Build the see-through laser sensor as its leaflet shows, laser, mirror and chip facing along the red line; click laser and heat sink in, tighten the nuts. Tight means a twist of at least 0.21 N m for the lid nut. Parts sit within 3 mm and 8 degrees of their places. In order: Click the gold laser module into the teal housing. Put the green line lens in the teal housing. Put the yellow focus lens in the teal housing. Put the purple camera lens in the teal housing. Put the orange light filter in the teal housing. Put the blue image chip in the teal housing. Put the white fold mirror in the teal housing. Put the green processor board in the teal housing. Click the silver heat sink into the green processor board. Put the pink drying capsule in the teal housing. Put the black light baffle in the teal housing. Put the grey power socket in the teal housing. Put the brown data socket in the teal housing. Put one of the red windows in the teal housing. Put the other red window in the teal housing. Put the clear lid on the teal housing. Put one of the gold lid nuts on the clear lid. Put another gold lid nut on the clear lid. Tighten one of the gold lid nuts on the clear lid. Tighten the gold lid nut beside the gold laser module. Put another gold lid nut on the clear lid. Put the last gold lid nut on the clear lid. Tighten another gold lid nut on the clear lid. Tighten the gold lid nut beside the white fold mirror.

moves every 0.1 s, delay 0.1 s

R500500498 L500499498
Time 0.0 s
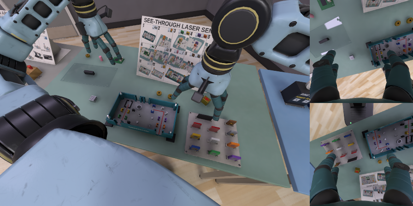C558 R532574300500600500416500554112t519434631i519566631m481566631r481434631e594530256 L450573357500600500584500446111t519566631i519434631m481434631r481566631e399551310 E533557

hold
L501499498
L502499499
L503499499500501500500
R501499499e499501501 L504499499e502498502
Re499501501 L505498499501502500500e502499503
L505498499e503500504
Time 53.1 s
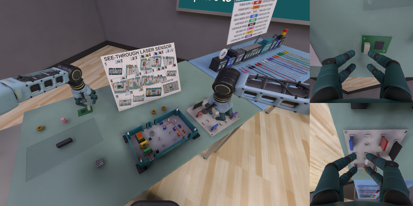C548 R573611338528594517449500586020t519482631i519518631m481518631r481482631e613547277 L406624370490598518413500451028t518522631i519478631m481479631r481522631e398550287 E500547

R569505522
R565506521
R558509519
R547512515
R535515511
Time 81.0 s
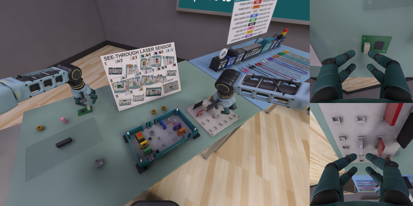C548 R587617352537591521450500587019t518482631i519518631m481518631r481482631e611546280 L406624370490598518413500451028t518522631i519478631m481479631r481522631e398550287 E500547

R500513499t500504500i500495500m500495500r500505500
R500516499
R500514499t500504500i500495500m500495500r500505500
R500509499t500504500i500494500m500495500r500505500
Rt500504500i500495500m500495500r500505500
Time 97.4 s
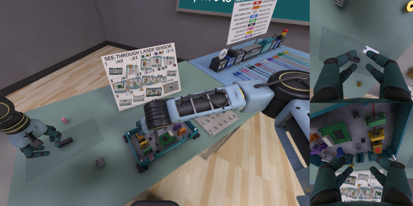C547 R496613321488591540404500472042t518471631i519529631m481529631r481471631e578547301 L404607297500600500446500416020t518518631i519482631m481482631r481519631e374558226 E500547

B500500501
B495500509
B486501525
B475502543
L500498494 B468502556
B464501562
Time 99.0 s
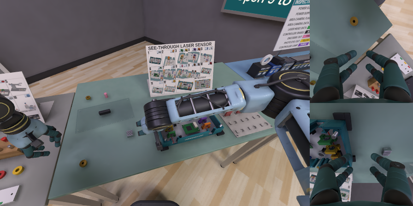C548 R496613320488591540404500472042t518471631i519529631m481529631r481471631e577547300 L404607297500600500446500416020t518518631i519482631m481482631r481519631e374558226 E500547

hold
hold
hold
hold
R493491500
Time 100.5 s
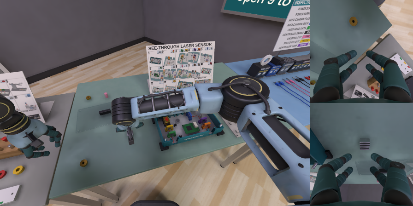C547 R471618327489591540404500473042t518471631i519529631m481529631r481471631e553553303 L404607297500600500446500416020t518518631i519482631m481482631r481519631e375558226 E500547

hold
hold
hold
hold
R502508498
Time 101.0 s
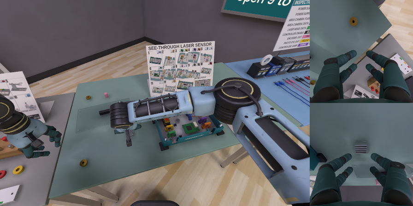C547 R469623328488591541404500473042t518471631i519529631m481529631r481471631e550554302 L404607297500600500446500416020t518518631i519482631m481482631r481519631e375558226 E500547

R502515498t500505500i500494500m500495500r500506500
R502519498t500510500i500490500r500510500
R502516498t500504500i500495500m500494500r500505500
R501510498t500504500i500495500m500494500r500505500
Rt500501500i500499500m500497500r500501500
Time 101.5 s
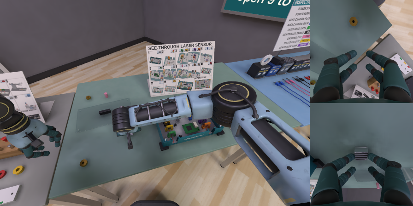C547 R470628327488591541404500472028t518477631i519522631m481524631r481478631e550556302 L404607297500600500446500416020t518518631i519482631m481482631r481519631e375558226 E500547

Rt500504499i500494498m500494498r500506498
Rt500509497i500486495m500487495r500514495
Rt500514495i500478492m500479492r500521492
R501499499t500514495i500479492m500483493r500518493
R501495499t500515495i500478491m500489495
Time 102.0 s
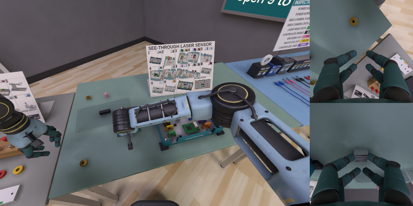C547 R470629327488591541404500472022t518480630i519519630m481507626r481494626e550557302 L404607297500600500446500416020t518518631i519482631m481482631r481519631e375558226 E500547

R501492499m500493497r500507497
R501492499
hold
hold
hold
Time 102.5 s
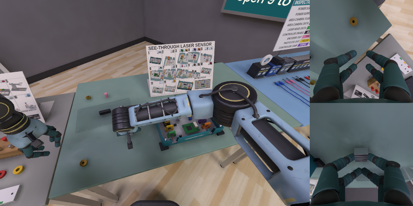C547 R470627327488591541404500472022t518481630i519519630m481507626r481495626e550556302 L404607297500600500446500416020t518518631i519482631m481482631r481519631e375558226 E500547

hold
R507488497500505500500
R514477495500512500500
R526467492500524500500
R536464489500536500500
R545463487500547499500
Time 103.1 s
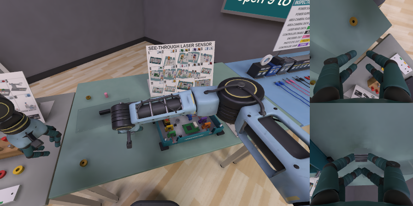C547 R473622326493591542401500483022t518481630i519519630m481507626r481495626e552554302 L404607297500600500446500416020t518518631i519482631m481482631r481519631e375558226 E500547

R550465486500554499500
R553469485499556499500e513491501
R554474485499555499500e515486500 Le500499501
R552481486499547499500e517478499
R546489487500537499500e518475498
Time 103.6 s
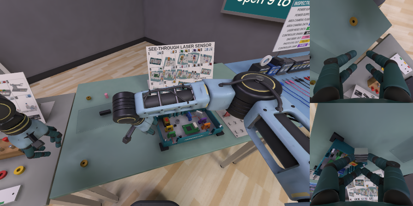C547 R495608320523591534418499557022t518481630i519519630m481507626r481495626e558549303 L404608297500600500446500416020t518518631i519482631m481482631r481519631e375558226 E500547

R536498490500525499500e516482498
R527506492500515499500e513490498
R517508495499508499500e508498499
Re503502500
hold
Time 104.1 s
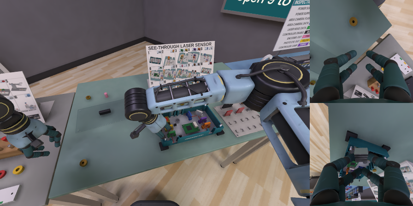C547 R508607317532591526438499578022t518481630i519519630m481507626r481495626e565542302 L404606297500600500446500416020t518518631i519482631m481482631r481519631e374558226 E500547

hold
hold
hold
B502497500
B509487499
B519473499
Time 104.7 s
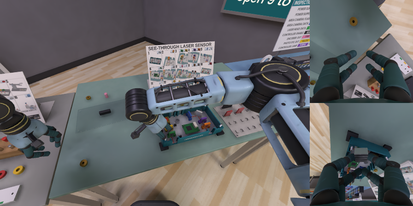C547 R508608317533591525439500579022t518481630i519519630m481507626r481495626e566543303 L404607297500600500446500416020t518518631i519482631m481482631r481519631e375558227 E500547

B527462499
B531456498
B530456498
B526463498
B519474499
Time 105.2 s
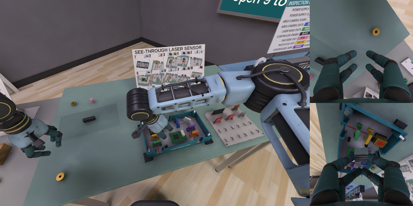C548 R509608317533591525439500579022t518481630i519519630m481507626r481495626e568543303 L405607297500600500446500416020t518518631i519482631m481482631r481519631e376558228 E500547

B509488499
hold
hold
hold
hold
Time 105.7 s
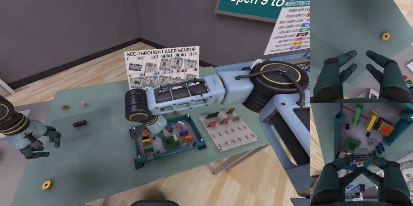C547 R508608317533591525439500579022t518481630i519519630m481507626r481495626e565543303 L404607296500600500446500416020t518518631i519482631m481482631r481519631e375558226 E500547

hold
hold
hold
hold
R511505496500507500500
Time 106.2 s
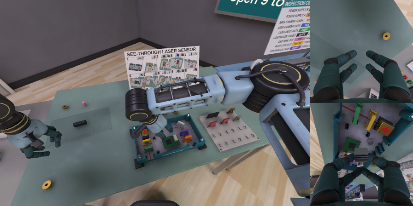C547 R508608317533591525439500579022t518481630i519519630m481507626r481495626e565543302 L404607297500600500446500416020t518518631i519482631m481482631r481519631e374558226 E500547

R522512494500515500500
R530522492500524500500
R530529491500528500500
R525530492500525500500
R519528493500519500500
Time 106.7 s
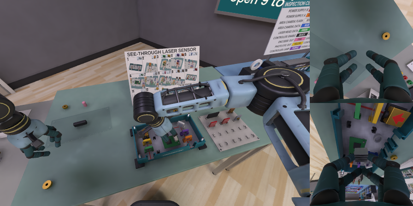C547 R514613315537591519453500588022t518481630i519519630m481507626r481495626e570547302 L404607297500600500446500416020t518518631i519482631m481482631r481519631e374558226 E500547

R511518496501511500500
hold
R503503499
hold
hold
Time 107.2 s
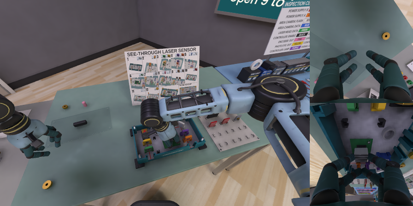C547 R520621313540591512473500596022t518481630i519519630m481507626r481495626e572551302 L404607297500600500446500416020t518518631i519482631m481482631r481519631e374558226 E500547

hold
R501503499t500520492i500469485m500485491r500515491
R501507499501500500500t500522491i500467483m500483490r500517490
R501509499i500466482m500482489r500518489
R501508499
R501506499
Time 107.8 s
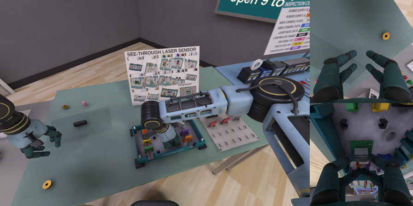C547 R520624313540591512473499596021t518481630i519519630m481506626r481496626e572552302 L404607297500600500446500416020t518518631i519482631m481482631r481519631e374558226 E500547

R501506499
R501506499
R501507499
R501508499
R501510499
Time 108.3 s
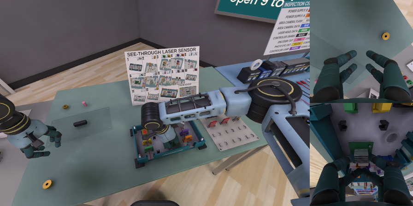C547 R520625314540591513473499596021t518481630i519519630m481506626r481496626e572553303 L404607297500600500446500416020t518518631i519482631m481482631r481519631e374558227 E500547

hold
R501507499
R501502499t501523490
R501499499
R501496499e498493501
R501494499e499492501
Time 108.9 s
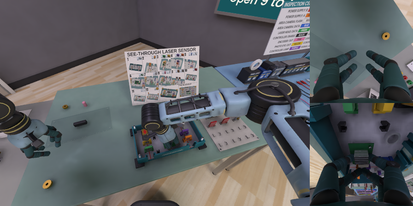C547 R520626314540591512473499596021t518481630i519519630m481506626r481496626e572554303 L404607297500600500446500416020t518518631i519482631m481482631r481519631e374558227 E500547

R501494499e499495500
hold
hold
hold
R500499499
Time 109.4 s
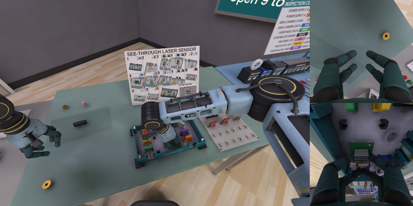C547 R521624313540591512473499596021t519482630i519519630m481506626r481496626e572552302 L404607297500600500446500416020t518518631i519482631m481482631r481519631e374558226 E500547

hold
R500501499 L501496505t500506500i500494500m500494500r500505500
R500503499 L500490514501502501500
R500504499t500512496i500481493m500491495r500509495 L498487529502505503500
Rt500499500i500499500m500501500r500501500 L497489543503509505500
Rt500498500i500502500m500502500r500498500 L496494554505513506500
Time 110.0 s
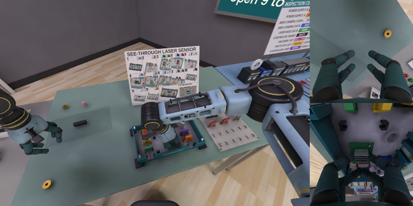C547 R520625314540591512473499596022t519481630i519519631m481506626r481495626e571552302 L404605301499600501444500417031t518524631i519477631m481477631r481523631e374556231 E500547

R501500499t500496500i500504500m500504500r500496500 L496499561507516507500
R501493499t500497500m500503500r500496500 L496503564509519508500
R501482499i500503500 L496505564510521509500
R506473502t500503501i500496500m500506505r500492505 L496507564511522509500e512485542
R515470507499500500500t500503501 L496509564512522509500
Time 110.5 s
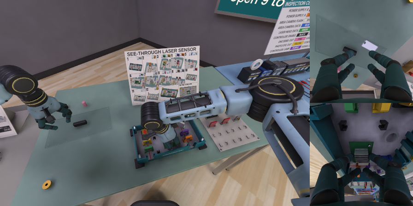C548 R520623313540591512473499596031t519477630i519524631m481511626r481491626e572551302 L402604325491599510427500431032t518524631i519476631m481476631r481524631e376548250 E500547

R527473514t500503501 L495510564513522508500
R540479522498501501500t500504500i500496500 L495512563513522507500
R551484528t500504498i500494498m500494498r500505498 L495514562513521506500
R557488532499501502500t500513495i500481493m500481492r500518492 L495516560512519505500
R560491533500500502500t500503499i500496499m500495498r500504499e545493479 L495517556511516504500e519504531
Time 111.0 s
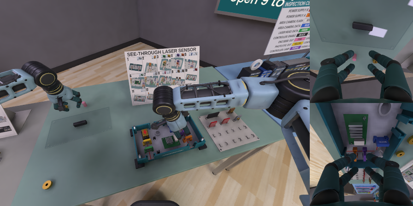C548 R531613320539591511473500596019t519482631i519517631m481515631r481485630e583546299 L399609352487595528410500457032t518524631i519476631m481476631r481524631e381545265 E500547

R561493534500500502500t500507498i500490496m500491496r500509496e541494477 L496518548509513503500e519504531
R562496534500500502500t500495503i500508504m500510503r500491504e536496478 L496518538507509503500e518507525
R562498534499500502500m500509503 L497519528e516509521
R561501534500500502500 L499516517503502501500
R561503534500500502500 L500510509
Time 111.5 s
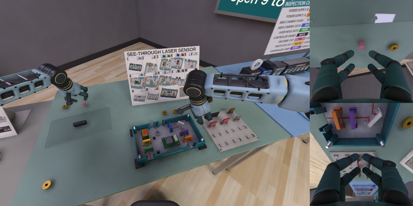C548 R556611334536593510473500596010t519486630i519512630m481512630r481488630e600544289 L397617371489591539404500473032t518524631i519476631m481476631r481524631e388548276 E500547

R556506532500500502500r500498500 L500504503
R550509528
R540512522500500501500
R530515516
R519514510
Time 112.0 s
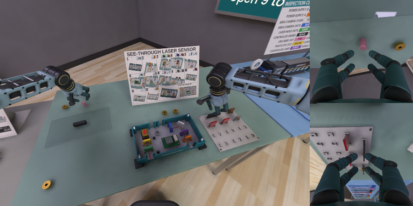C548 R577613347533594508474501596015t519484631i519516631m481516631r481484631e607547284 L397619374489591541404500473032t518524631i519476631m481476631r481524631e390549278 E500547

R510510505
hold
hold
hold
hold
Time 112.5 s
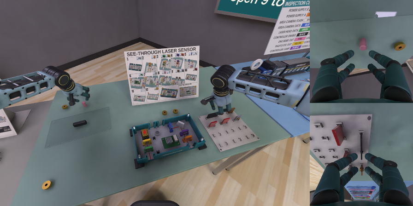C548 R582617350533594509474500596015t519484631i519516631m481516631r481484631e607548284 L397620374489591541404500473032t518524631i519476631m481476631r481524631e390549278 E500547

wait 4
L498502499
L496506500
L496511500
L498513499t500494500i500505500m500506500r500495500
L499513499m500510500r500490500
L500511498t500494500i500505500m500505500r500496500
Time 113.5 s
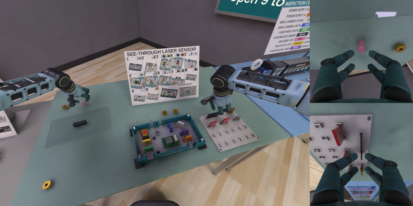C548 R582617350533594509474500596015t519484631i519516631m481516631r481484631e607548284 L396623374489591541404500473030t518523631i519477631m481477631r481523631e390550279 E500547

Lt500494500i500505500m500505500r500496500
L501503499i500505500m500503500r500497500
Lt500498500i500502500m500502500r500498500
Lt500494498i500509497m500509497r500491497
Lt500490496i500516494m500515494r500485494
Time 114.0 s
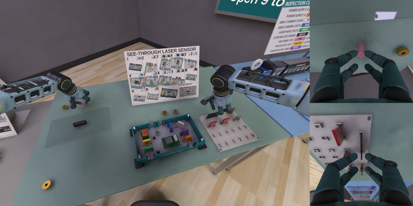C548 R582617350533594509474500596015t519484631i519516631m481516631r481484631e607548284 L395626374489591541404500473016t518515631i519483631m481485631r481516631e391551279 E500547

Lt500487494i500519491m500518492r500482492
L500495498i500519491
L500492498t500486494i500521490m500512494r500488494
L500492498i500521491
L501495499
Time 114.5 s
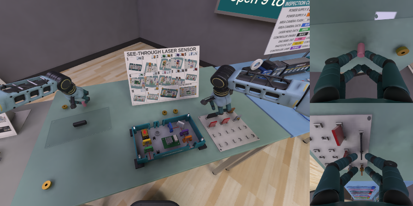C548 R582617350533594509474500596015t519484631i519516631m481516631r481484631e607548284 L395625374489591541404500473012t518513630i519485631m481495628r481506627e390551279 E500547

hold
hold
hold
hold
L508489494500499500500
L518480490500496500500
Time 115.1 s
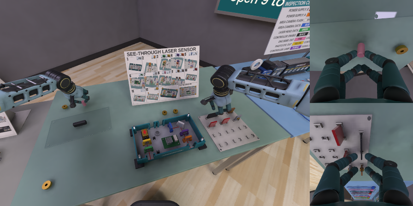C548 R582617350533594509474500596015t519484631i519516631m481516631r481484631e607548284 L396624374489591541404500473012t518513630i519485631m481495628r481506627e390551279 E500547

L533474483500487500500
R500499498 L544475477500477500500e505483505
L554478473500467500500e513482513
L559481471500460500500e522482521
L561484470500455500500
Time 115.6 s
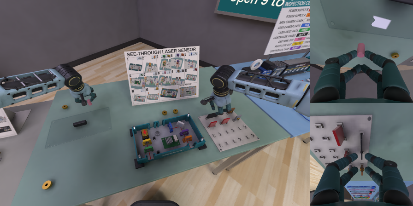C548 R582617350533594509474500596015t519484631i519516631m481516631r481484631e607549284 L411615367479591537414501449012t518513630i519485631m481495628r481506627e390546279 E500547

L562486470500451500500
L563487469499448501500
L563489469499446501500
L563490469499444501500e555500533
L563491469499443500500e556502529
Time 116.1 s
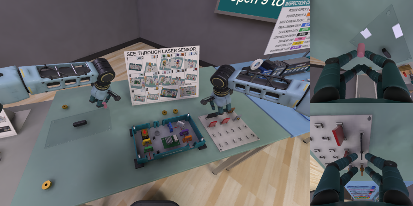C548 R582617350533594509474500596015t519484631i519516631m481516631r481484631e607548284 L435609354460591514467501405012t518513630i519485631m481495628r481506627e404541290 E500547

L563492469500442500500e555503524
L562493469500442500500t500488495i500522490r500489495
L561495469500443500500
L561496469499444500500
L560497469499445500500
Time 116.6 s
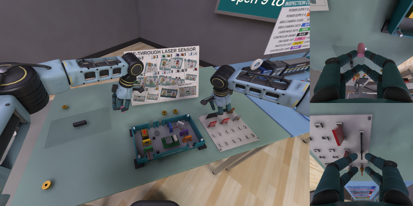C548 R582617350533594509474500596015t519484631i519516631m481516631r481484631e607548284 L460607342462591481547501411012t518513630i519485631m481495628r481506628e424543300 E500547

L560498469499447500500e528510505
L559500468500449500500e520508503
L559503468500452499500e515507502
L558508468500456499500
L555513470500461499500
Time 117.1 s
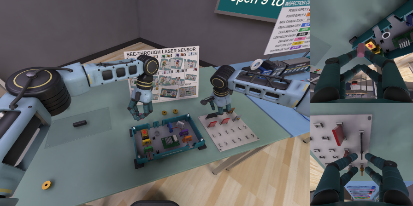C548 R582618350533594509474500596015t519484631i519516631m481516631r481484631e607548284 L486607329484590460594501465012t518513630i519485631m481495628r481506628e435547302 E500547

L547520474499469499500
L536526480500478499500
L523529487500488499500
L512528492
L505520496
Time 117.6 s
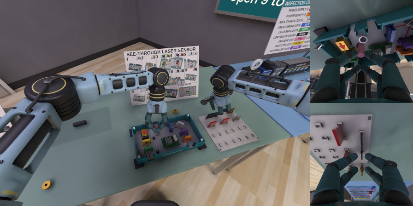C548 R582617350533594509474500596015t519484631i519516631m481516631r481484631e607548284 L503616320499590457600501500012t518513630i519485631m481495628r481506628e440552303 E500547

hold
Lt500492498i500516494m500506498r500494498
Lt500495499i500511496m500501500r500499500
hold
Li500510496
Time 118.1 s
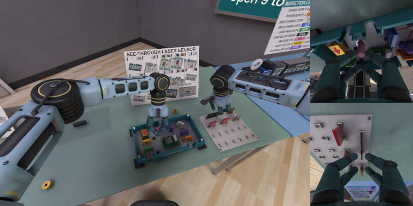C548 R582617350533594509474500596015t519484631i519516631m481516631r481484631e607548284 L504620320500590457600501500013t518514631i519485631m481494628r481507628e441555302 E500547

hold
L498499499
L497499499
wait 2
L498500499
hold
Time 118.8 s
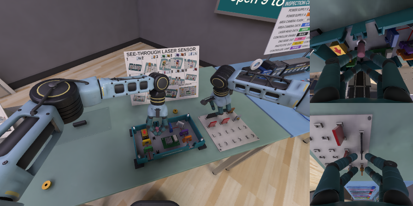C548 R582617350533594509474500596015t519484631i519516631m481516631r481484631e607548284 L503620320500590457600500500013t518514631i519485631m481493628r481507629e440555302 E500547

hold
L500502498
L500504498500499499500
L500507498
L499508499
L499506499
hold
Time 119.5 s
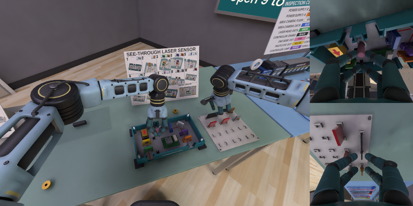C548 R582617350533594509474500596015t519484631i519516631m481516631r481484631e607548284 L503622320501590457600500501013t518514631i519485631m481493628r481507629e440556302 E500547

hold
hold
R499506499 L499502498
R499513499t500505500i500495500m500496500r500505500 L499504499
R499516499e495503505 L499505499
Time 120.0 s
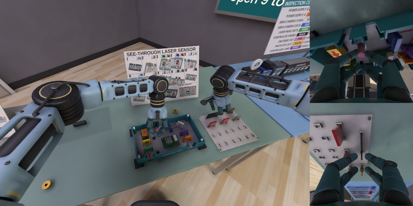C548 R582618350533594509474500596015t519484631i519516631m481516631r481484631e607549284 L503623320501590457600500501013t518514631i519485631m481493628r481507629e440556302 E500547

R499513499t500505500i500494500m500496500e496503504 L499504499t500495498i500507497m500501499r500499499
R499508499t500505500i500494500m500496500r500505500 Lt500498500i500502500m500501500r500499500
Rt500505500i500494500m500496500r500505500 Lt500501500i500499500m500499500r500501500
Rt500505500i500494500m500496500r500505500 L499499499t500504500i500497500m500497500r500503500
Rt500499500i500500499m500496500r500505500 L499497499t500505500i500495500m500495500r500505500
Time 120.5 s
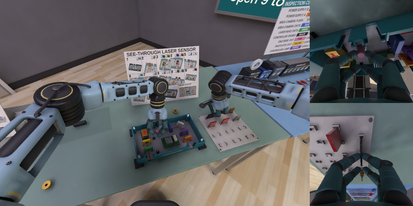C548 R582623350533594509474500596001t519491631i519509632m481510631r481491631e606550284 L503624320501590457600500501015t518515632i519484631m481493629r481507629e440557302 E500547

Rm500496500 L499488499t500506500i500494500m500490502r500509502
R499500499t500505498i500492497m500497498r500504498 L499478499t500503500i500498500m500490502r500509502e499487501
Rt500511496i500485494m500489495r500511494 L499479499r500508502
Rt500515493i500479490m500482490r500518489 Lm500495501
R499495499t500515492i500477488m500481489r500519489
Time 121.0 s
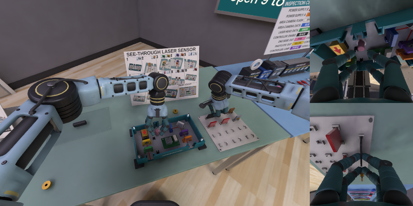C548 R582623350533594509474500596000t519492631i519508631m481507631r481495630e606550284 L503619320501590457600500501025t518521631i519479631m481482630r481518631e440554302 E500547

R499492499 Lr500502500
R499492499t500514493m500482490
Lr500501500
R499497499
hold
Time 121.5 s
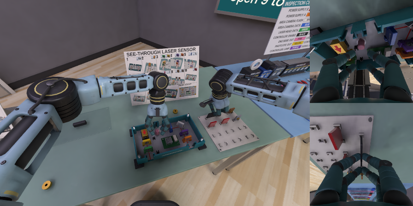C548 R582621350533594509474500596000t519493631i519507631m481506630r481496630e606549284 L503618320501590457600500501025t518521631i519479631m481480631r481520631e440554302 E500547

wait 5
R498498499
hold
hold
hold
hold
R493488496500498500500 L488491500501502500500t500503500i500497500m500496500r500504500
R486476492500495500500 L475483503501504500500
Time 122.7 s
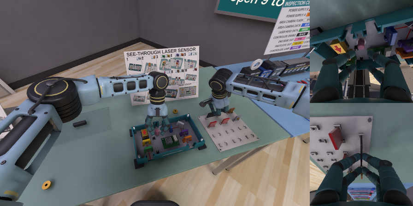C548 R582621350533594509474500596000t519493631i519507631m481506630r481496630e606549284 L503618320501590457600500501025t518521631i519479631m481480631r481520631e440554302 E500547

R471469485501487500500 L457479506503510500500i500497500
R458469479500480499500 L443481508505515500500
R447474474500473499500e497487501 L433486509508521499500e455485492
R442480472500468500500e494488504 L428491511509525499500e452485487
R439486470500464500500e493489505 L426494511509529498500
